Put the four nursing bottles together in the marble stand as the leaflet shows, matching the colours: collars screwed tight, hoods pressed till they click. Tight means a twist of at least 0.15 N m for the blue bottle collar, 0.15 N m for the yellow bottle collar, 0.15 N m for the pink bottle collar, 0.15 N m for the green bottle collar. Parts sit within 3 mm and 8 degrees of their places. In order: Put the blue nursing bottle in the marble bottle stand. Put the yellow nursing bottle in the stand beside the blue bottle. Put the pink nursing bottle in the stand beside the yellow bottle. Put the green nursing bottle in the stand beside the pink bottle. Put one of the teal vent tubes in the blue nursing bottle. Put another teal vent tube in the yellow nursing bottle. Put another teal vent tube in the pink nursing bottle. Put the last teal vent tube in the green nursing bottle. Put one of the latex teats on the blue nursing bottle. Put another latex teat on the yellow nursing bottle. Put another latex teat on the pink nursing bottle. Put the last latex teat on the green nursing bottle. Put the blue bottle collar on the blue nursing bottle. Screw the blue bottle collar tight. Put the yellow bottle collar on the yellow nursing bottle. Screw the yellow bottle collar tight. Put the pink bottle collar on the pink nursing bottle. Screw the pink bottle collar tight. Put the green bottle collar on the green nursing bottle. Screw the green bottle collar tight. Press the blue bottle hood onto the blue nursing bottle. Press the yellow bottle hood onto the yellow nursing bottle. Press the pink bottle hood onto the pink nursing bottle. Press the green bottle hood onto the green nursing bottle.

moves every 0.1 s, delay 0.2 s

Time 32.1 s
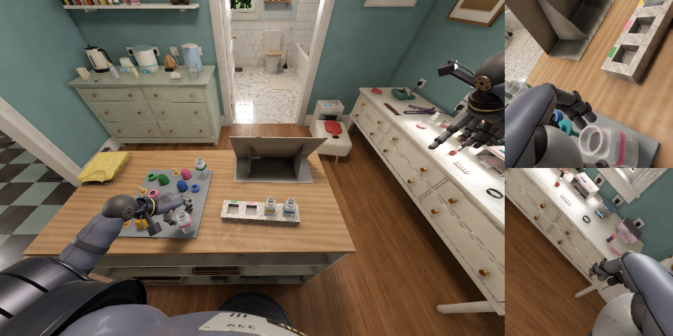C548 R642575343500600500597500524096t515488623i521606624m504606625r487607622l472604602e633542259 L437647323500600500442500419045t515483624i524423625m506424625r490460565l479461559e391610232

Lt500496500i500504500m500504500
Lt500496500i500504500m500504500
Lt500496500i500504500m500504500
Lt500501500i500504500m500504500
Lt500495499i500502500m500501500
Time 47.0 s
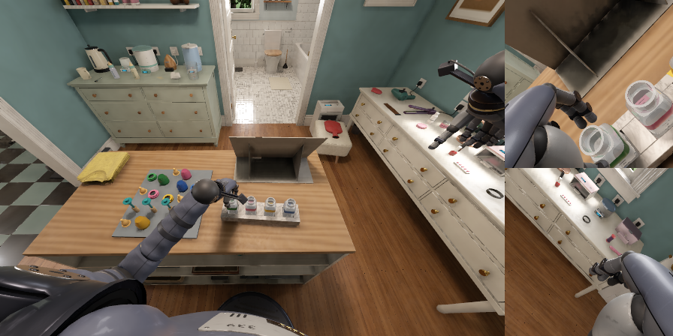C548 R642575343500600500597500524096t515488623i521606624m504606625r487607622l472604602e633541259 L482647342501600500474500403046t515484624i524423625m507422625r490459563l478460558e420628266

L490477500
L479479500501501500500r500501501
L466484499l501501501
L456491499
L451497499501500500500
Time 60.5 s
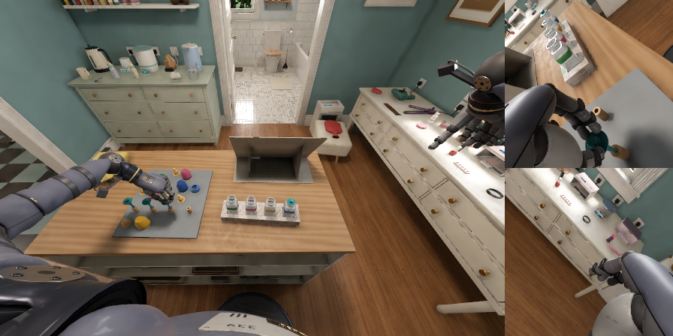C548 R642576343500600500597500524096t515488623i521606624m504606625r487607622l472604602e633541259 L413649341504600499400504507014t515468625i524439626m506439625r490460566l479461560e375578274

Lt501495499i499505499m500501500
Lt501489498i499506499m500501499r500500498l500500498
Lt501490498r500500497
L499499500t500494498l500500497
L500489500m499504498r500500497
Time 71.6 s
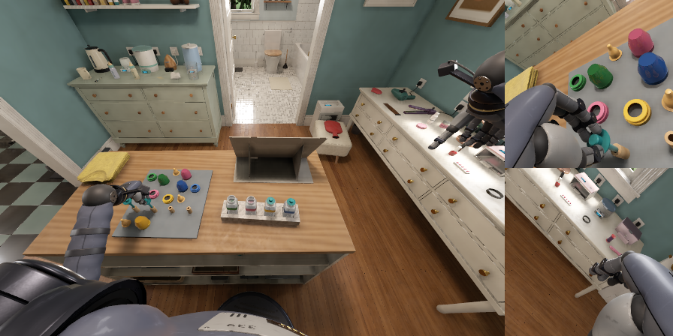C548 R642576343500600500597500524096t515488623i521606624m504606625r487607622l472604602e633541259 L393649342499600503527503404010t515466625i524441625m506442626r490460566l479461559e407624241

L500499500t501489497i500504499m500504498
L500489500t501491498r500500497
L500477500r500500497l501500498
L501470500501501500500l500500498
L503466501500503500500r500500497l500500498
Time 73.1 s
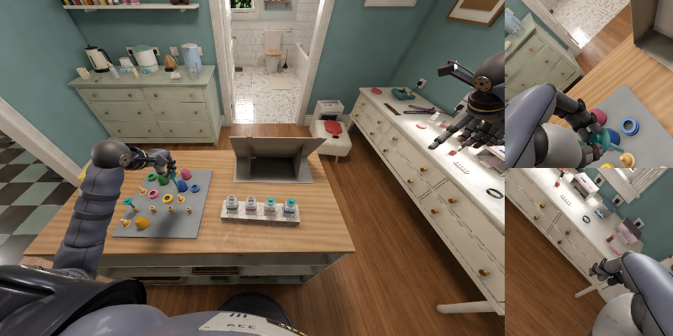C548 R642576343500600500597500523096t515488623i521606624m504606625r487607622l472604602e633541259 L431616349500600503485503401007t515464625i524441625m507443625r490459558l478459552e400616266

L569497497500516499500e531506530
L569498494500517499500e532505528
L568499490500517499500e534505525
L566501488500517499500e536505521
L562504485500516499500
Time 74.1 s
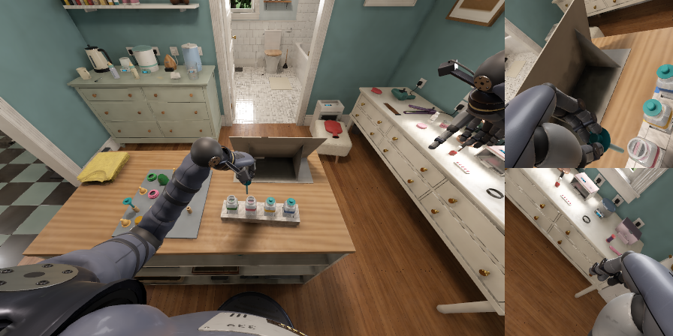C548 R642575343500600500597500523096t515488623i521606624m504606625r487607622l472604602e633541259 L499616341502600502433503426007t515463625i524441626m507443625r490458557l478459552e429620291

L499500500500500500500
hold
L500501501
L499510501498500500500
L498519501496500501500
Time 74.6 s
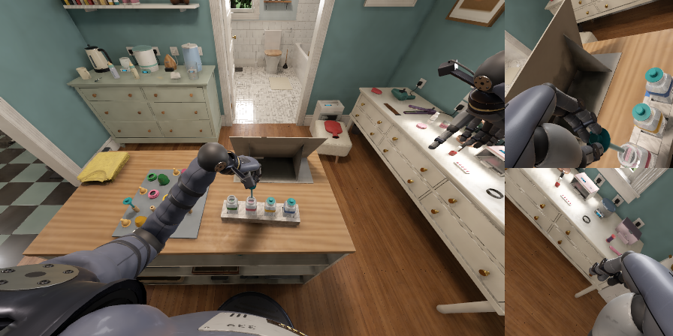C548 R642575343500600500597500524096t515488623i521606624m504606625r487607622l472604602e634541259 L502619340502600502431503428007t515464624i524441625m507443625r490458557l478459552e430621290

L498528501
L499532500
L499533499
L500530499
L500523500
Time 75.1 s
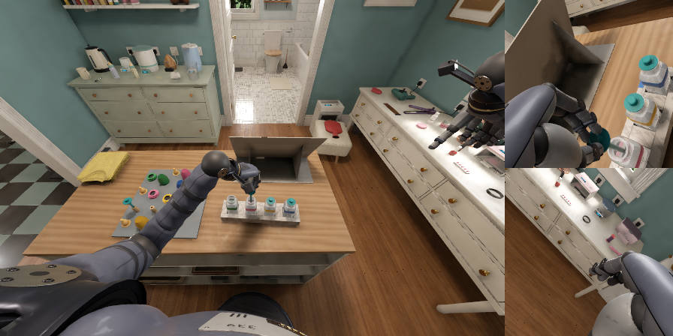C548 R642575343500600499597500524096t515488623i521606624m504606625r487607622l472604602e633541259 L501630340501600498431499428007t515464624i524441625m507443625r490458557l478459552e428623285

L500515500
L500511500
L500509500
hold
hold
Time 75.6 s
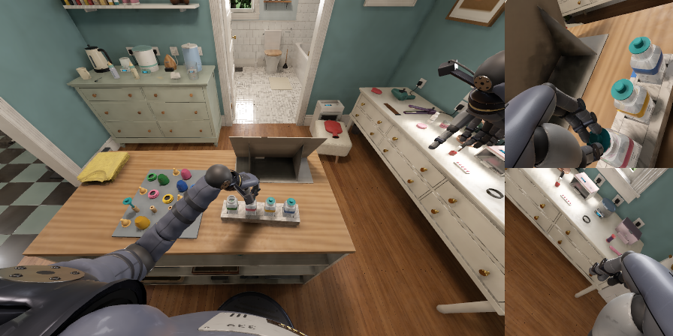C548 R642575343500600500597500524096t515488623i521606624m504606625r487607622l472604602e633541259 L501641340501600498431500428007t515464624i524441625m507443625r490458557l478459552e426625279

L499500500
hold
L500500500
hold
Lt501496499i499502499m500501500
Lt500501500i500501500m500501500
L500499500t500502500i500499500m500498500
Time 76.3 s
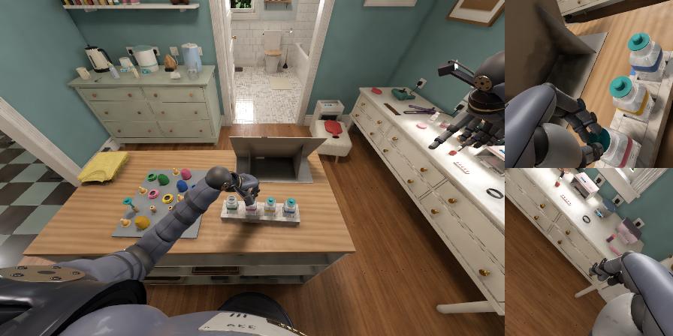C548 R642575343500600500597500524096t515488623i521606624m504606625r487607622l472604602e633541259 L501643340501600498431500428007t515464624i524441625m507443625r490458557l478459552e426625279

Lt500503500i500497500m500497500
Lt500503500i500496500m500495500
Lt500506500i500494500m500494500r500500502l500500502
Lt500505500i500497500
Lr500502506l501502505
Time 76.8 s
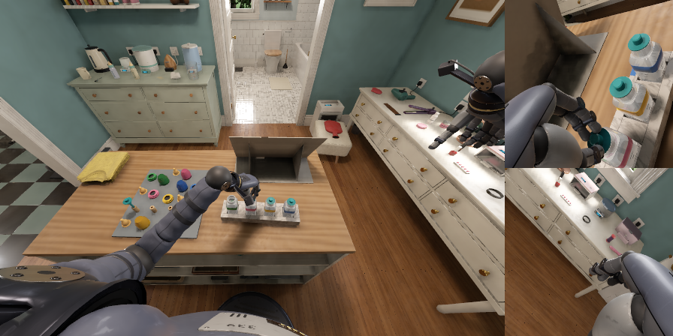C548 R642575343500600500597500524096t515488623i521606624m504606625r487607622l472604602e633541259 L501642340501600498431500428013t515467625i524438625m507440625r490458557l478459552e426625279

Lt500501500r500501505l501502505
Lr500500504
Lr500500502
Lr500500502l500500502
L499493500500499500500
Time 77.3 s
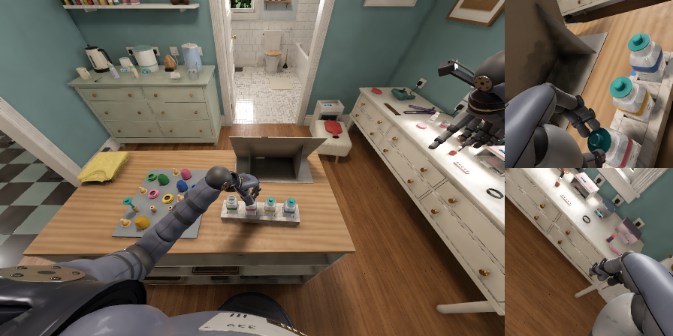C548 R642575343500600500597500524096t515488623i521606624m504606625r487607622l472604602e633541259 L501642340501600498431500428021t515472625i524435625m507436625r490459564l479461558e426625279

L497482501500497500500
L487474505500493500500
L471472510500487500500r500501501
L454478514500483501500
L441487515501481501500
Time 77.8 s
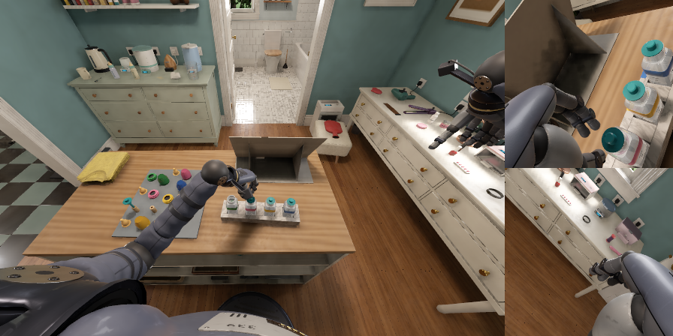C548 R642575343500600500597500523096t515488623i521606624m504606625r487607622l472604602e633541259 L497634342502600499436500423021t515471625i524435625m507436625r490459566l479461560e426624281

L435494514501480500500e471496482
L433498511501480500500e473496478
L433501509500480501500
L433503507500479501500
L433505505501479501500
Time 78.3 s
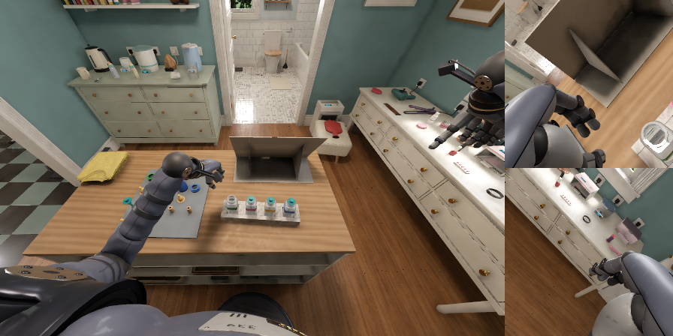C548 R642575343500600500597500524096t515488623i521606624m504606625r487607622l472604602e634541259 L465629349502600500468501405021t515471625i524435625m507436625r490460566l479461560e413622275

L433506503501479501500
L432507501500480501500
L433507499500480501500
L433508497501479501500
L433509495501479501500
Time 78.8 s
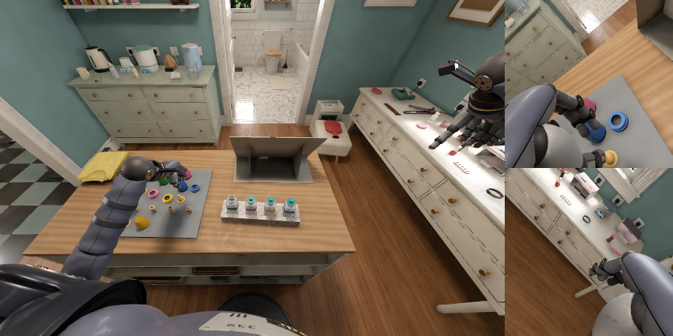C548 R642575343500600500597500524096t515488623i521606624m504606625r487607622l472604602e633541259 L428632351501600501506501400021t515471625i524435625m507436625r490460566l479461560e401618261

L434510493500479501500
L434510491500479501500
L437511488500480501500
L441513486501481501500
L452515487501484501500
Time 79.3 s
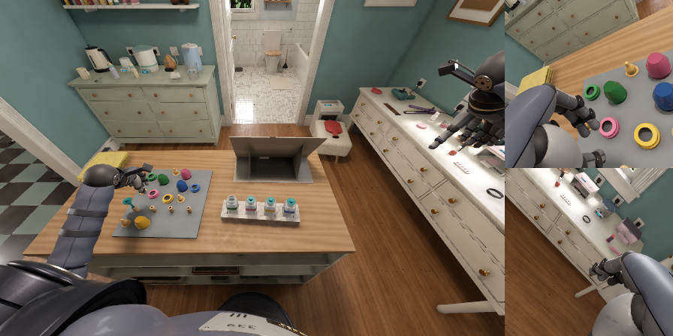C548 R642575343500600500597500524096t515488623i521606624m504606625r487607622l472604602e633541259 L389637346499600502546502411021t515471625i524435625m507436625r490460566l479461560e397617248

L467516490500488501500
L483513494500493501500
L494506498500497501500
hold
hold
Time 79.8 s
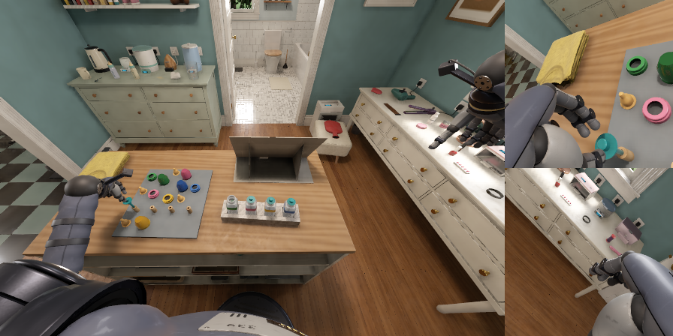C548 R642575343500600500597500524096t515488623i521606624m504606625r487607622l472604602e633541259 L373644342498600503562503422021t515471625i524435625m507436625r490460566l479461560e399618244

hold
L500506500
L500512500
L500513500
L500510500
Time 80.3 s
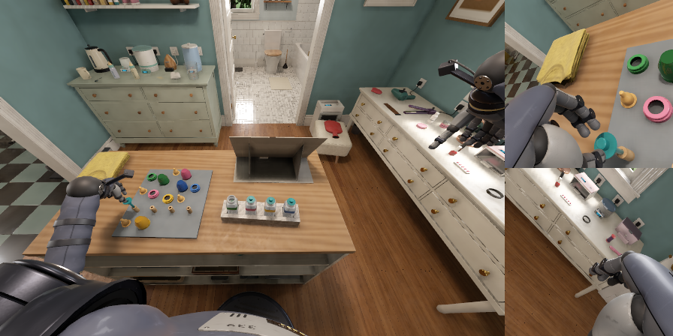C548 R642575343500600500597500524096t515488623i521606624m504606625r487607622l472604602e633541259 L373645342498600503562503422021t515471625i524435625m507436625r490460566l479461560e399619244

L500506500
hold
hold
hold
Lt500494500i500504500m500505500
hold
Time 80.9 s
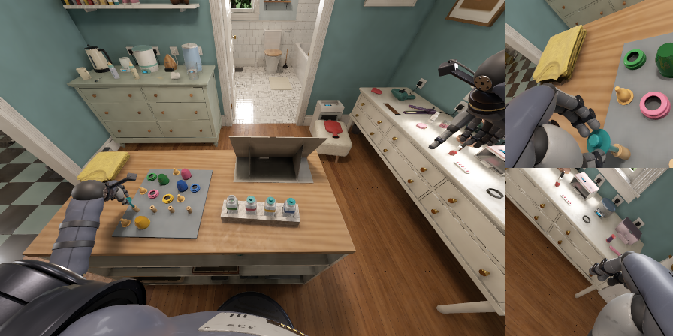C548 R642575343500600500597500524096t515488623i521606624m504606625r487607622l472604602e633541259 L373649342498600503562503422021t515471625i524435625m507436625r490460566l479461560e400620244

Lt500494500i500505500m500505500
Lt500494500i499505500m500505500
Lt500494500i499505500m500505500
Lt500498499i500501500m500501500
Lt501493497i500501499m499501498r500500499l500500499
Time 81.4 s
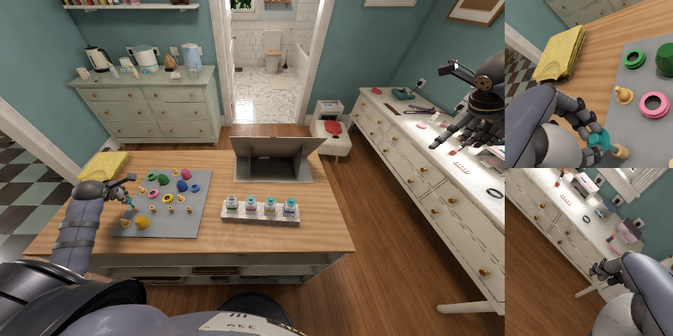C548 R642575343500600500597500524096t515488623i521606624m504606625r487607622l472604602e633541259 L373649342498600503562503422011t515466625i524440625m507441625r490460566l479461560e400620244

Lt501490496i499502499m499502498r500500497l501500497
Lt501491497i499503499
L500497500i499505499m500504499r500500497
L500487500r500500497l500500497
L500476500i499504499r500500497
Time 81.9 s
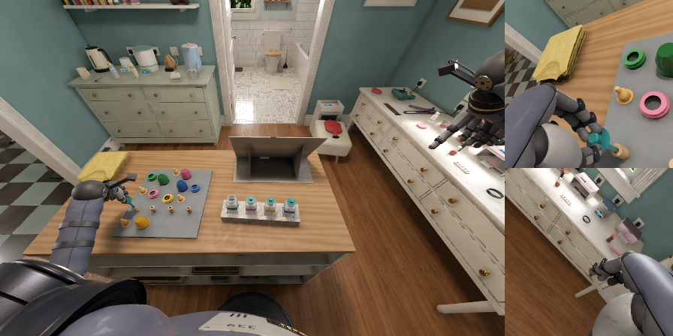C548 R642575343500600500597500524096t515488623i521606624m504606625r487607622l472604602e633541259 L373649342498600503562503422009t514464624i524440626m506442625r490460564l479461558e400620244

L500470500500502500500r500500497
L504465500500506500500t501494499i499503499m500502500r500499497l500499498
L514459501500513500500r500499499
L527456502500519500500m500502499r499498499
L543461502500522500500t501493498
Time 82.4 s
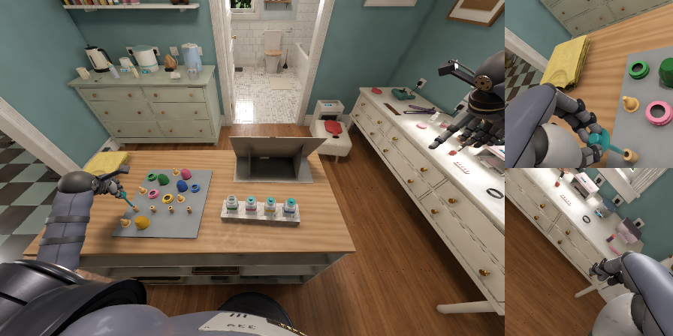C548 R642575343500600500597500523096t515488623i521606624m504606625r487607622l472604602e633541259 L374636342498600503559504419008t514465624i524440626m506443625r490460560l479461554e397617245

L556469503500524500500
L564479503500525500500t501492498i500504499l500499500
L566485502500525500500t501492498i499505499m500503499r500499499e494492513
L567490501499525499500l500499499
L567492500499525499500
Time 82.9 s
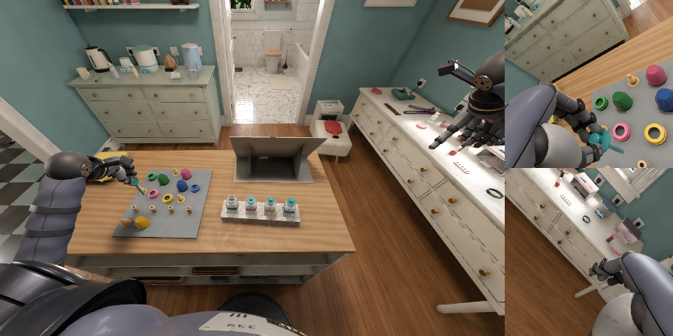C548 R642575343500600500597500523096t515488623i521606624m504606625r487607622l472604602e633541259 L398618343498600504522504403007t515464624i524440626m506443625r490458559l478460553e391611250

L568494500500524499500i499505498r500500499
L568495500500524499500
L569497500500525499500
L569498499500525499500e515504535
L568499498500525498500e523508536
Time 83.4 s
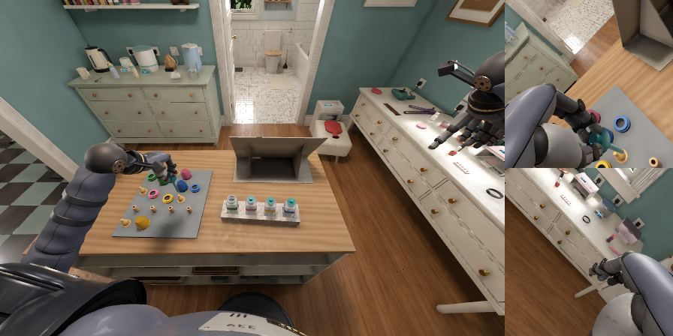C548 R642575343500600500597500523096t515488623i521606624m504606625r487607622l472604602e634541259 L434614343499600503478503403007t514464625i524440626m506443625r490458558l478459552e390608262

L568501497500524498500
L564505497500523499500
L556508497500521499500
L541512498501516499500
L525514498501511499500
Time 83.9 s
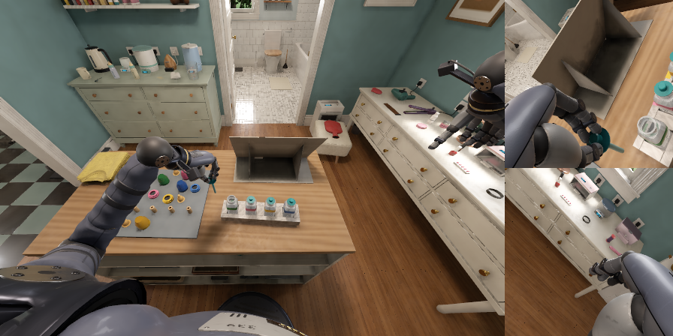C548 R642575343500600500597500523096t515488623i521606624m504606625r487607622l472604602e633541259 L469614342501600503437503422007t514464625i524440626m506443625r490458558l478459552e401611281

L510509499
hold
L500500500
hold
L501503500499500500500
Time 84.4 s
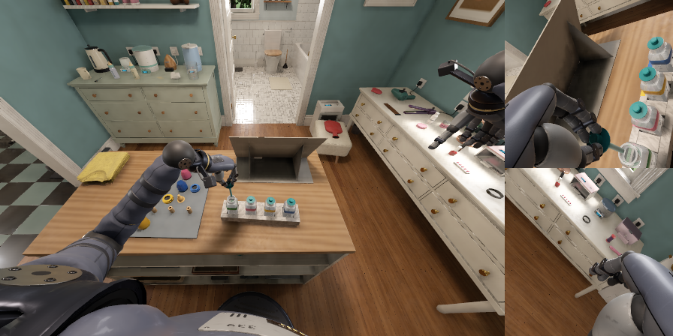C548 R642575343500600500597500524096t515488623i521606624m504606625r487607622l472604602e633541259 L481619341502600503425503434007t514464625i524440626m506443625r490458558l478459552e407613285

L500512501496500500500
L499522502495500500500
L499530502
L499533501499500500500
L500532499
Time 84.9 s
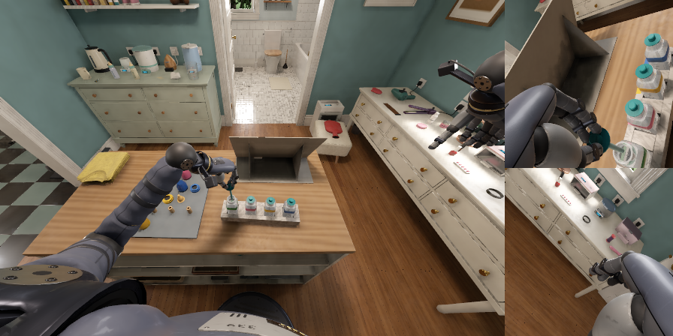C548 R642575343500600500597500524096t515488623i521606624m504606625r487607622l472604602e633541259 L481624341502600498425501434007t514464625i524440626m506443625r490458558l478459552e407614283

L500528499
L500521500e503507490
L500514500
L500510500
L500508500
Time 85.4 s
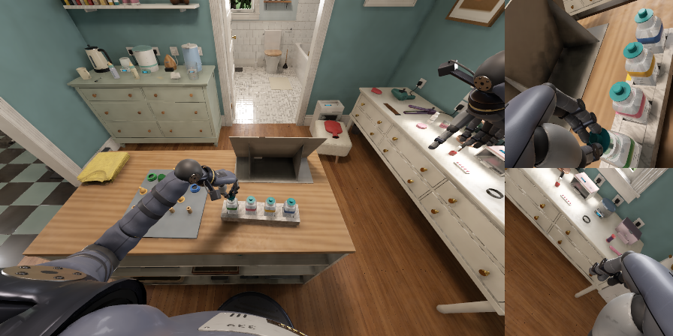C548 R642575343500600500597500524096t515488623i521606624m504606625r487607622l472604602e633541259 L481640342502600497425500434007t514464625i524440626m506443625r490458558l478459552e407618276

hold
hold
hold
Li499504499
L500500500t500497499i500502500m500501500
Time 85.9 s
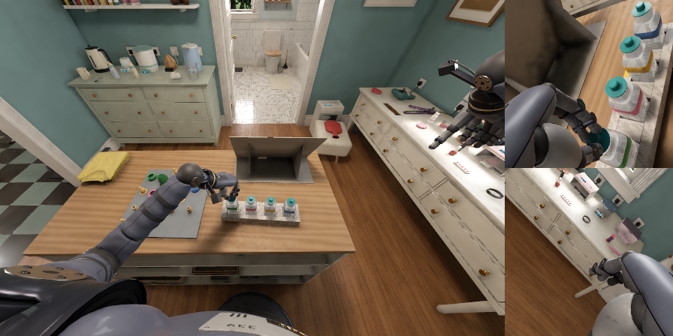C548 R642575343500600500597500524096t515488623i521606624m504606625r487607622l472604602e633541259 L481643342502600498425500434007t514464625i524440626m506443625r490458558l478459552e407618275

Lt500501500i500499500m500499500
L500498500t500502500i500498500m500498500
L498490500t500503500i500497500m500497500
L495481501t500504500i500496500m500496500
L483481504500499501500t500510500i500491500m500491500r500500502l500500502
L470487507t501512500i500490500m500488500r500500503l500500503
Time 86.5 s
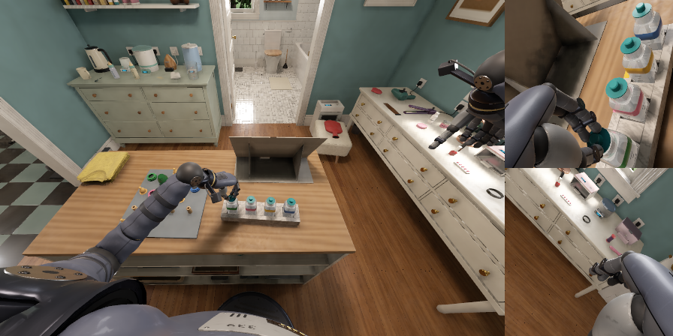C548 R642575343500600499597500524096t515488623i521606624m504606625r487607622l472604602e633541259 L481641341502600498425500434011t514466625i524438626m506441625r490458558l478459552e407618276

L458496510500499500500m500490500r500500504l501502505
L451505511501498500500r500500504l500501503
L449511512r500500502
L450514512500499501500r500500502l500500502e481488483
L451515512500498501500r500500502
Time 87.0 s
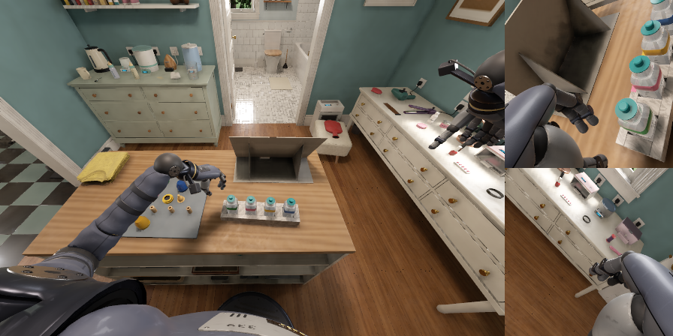C548 R642575343500600500597500524096t515488623i521606624m504606625r487607622l472604602e633541259 L464636346501600498426500432035t515478625i524428626m506428625r490458562l478460557e396611273

L452516512
L451517512501498501500r500501501
L451518512r500501501l501501501
L453520511501498501500
L457521510r500501501
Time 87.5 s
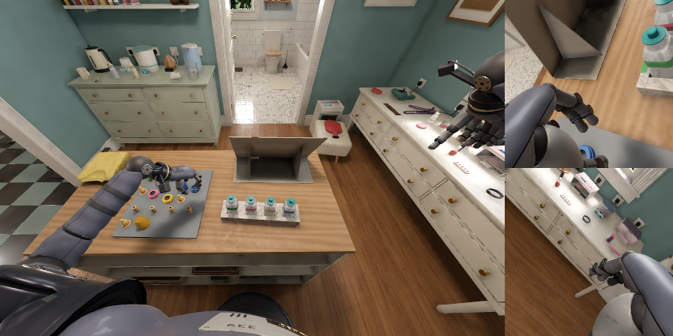C548 R642576343500600500597500524096t515488623i521606624m504606625r487607622l472604602e633541259 L437645352501600499428500430036t515479625i524427626m506428625r490458565l478460559e388605265

L470520508
L483518505500499501500
L493511502
L498504500
hold
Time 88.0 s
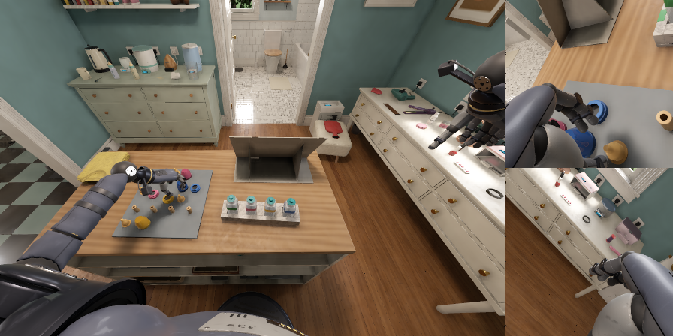C548 R642575343500600500597500524096t515488623i521606624m504606625r487607622l472604602e634541259 L419655357500600500430500429036t515479625i524427626m506428625r490460566l479461560e387604264

hold
L500509500
L500519500500500499500
L500526500
L500526500
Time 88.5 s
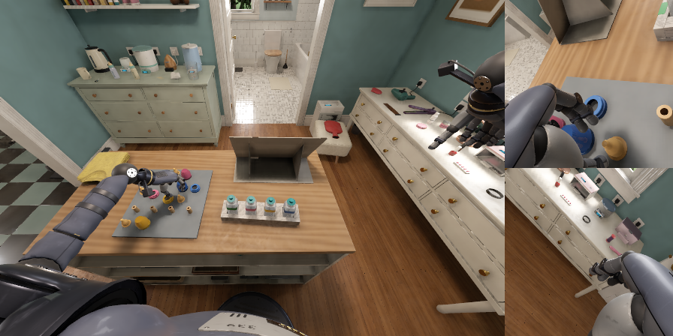C548 R642575343500600500597500523096t515488623i521606624m504606625r487607622l472604602e633541259 L418658357499600500430499428036t515479625i524427626m506428625r490460566l479461560e387605264

L500521500
L500515500
L500508500
hold
hold
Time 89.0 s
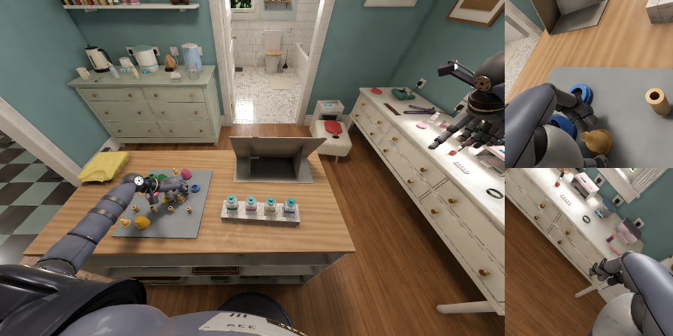C548 R642576343500600500597500524096t515488623i521606624m504606625r487607622l472604602e633541259 L418669357500600500430500428036t515479625i524427626m506428625r490460566l479461560e391609264

Lt500495500i500506500m500504500
Lt500494500i500507500m500505500
Lt500494500i500507500m500505500
Lt500495500i500508499m500505500
Lt500495500i500507500m500505500
Lt500495500i500507500m500505500
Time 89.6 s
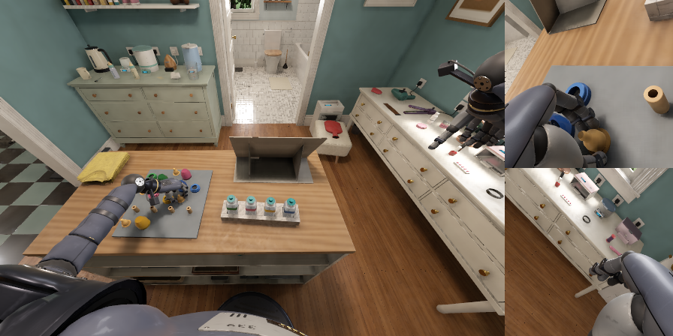C548 R642576343500600500597500524096t515488623i521606624m504606625r487607622l472604602e633541259 L418670357500600500430500428026t515474625i524434626m506432625r490460566l479461560e392610264

Lt500500499i499501499m500505500
Lt500497499i499504499m500501500
Lt501491498i499506498m500502499l500500499
Lt501486497i499507498m500502498r500500497l500500498
Lt502484496i499508498m500504498l501500497
